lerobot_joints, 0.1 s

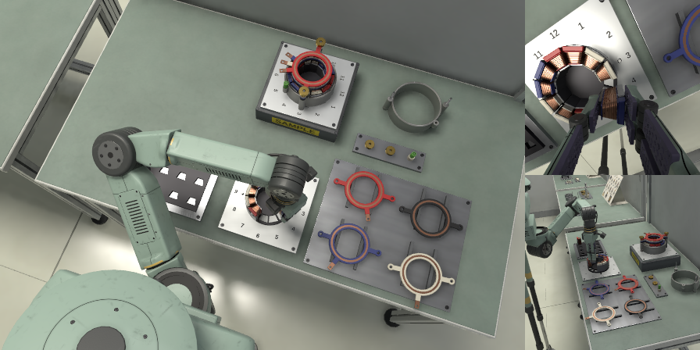R joints -46 113 63 127 55 96 -58, 513 -142 122, 0 0 -100, -50 -87 0, 29. Torso joints 587. Base. Camera 243 -183 1193, 30 10 -95, 32 -95 0
{"j1.pos": -46.2, "j2.pos": 112.9, "j3.pos": 62.6, "j4.pos": 127.0, "j5.pos": 55.4, "j6.pos": 95.9, "j7.pos": -58.3, "grip.pos": 24, "t1.pos": 586.7, "forward.pos": 0.0, "left.pos": 0.0, "turn_left.pos": 0.0}

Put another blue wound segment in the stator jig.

{"j1.pos": -46.2, "j2.pos": 112.7, "j3.pos": 63.1, "j4.pos": 127.5, "j5.pos": 55.8, "j6.pos": 95.5, "j7.pos": -58.4, "grip.pos": 17, "t1.pos": 586.7, "forward.pos": 0.0, "left.pos": 0.0, "turn_left.pos": 0.0}
